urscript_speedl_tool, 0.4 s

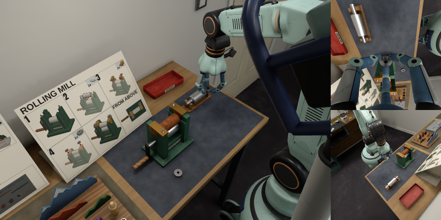R 152 615 688, -1 100 0, 9 0 -100, 24, tips 0 -20 147, 17 10 146, -17 10 146. Base. Camera 820, 0 73 69, 100 0 0

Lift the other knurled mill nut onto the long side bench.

speedl(in_tool([0.101, -0.030, 0.197, 0.00, 0.00, 1.08]), a=5)
rq_move(239)
set_thumb([0.000, 0.003, 0.000])
set_index([-0.003, 0.000, 0.000])
set_middle([0.002, 0.000, 0.000])
set_base([0.000, 0.000, 0.000])
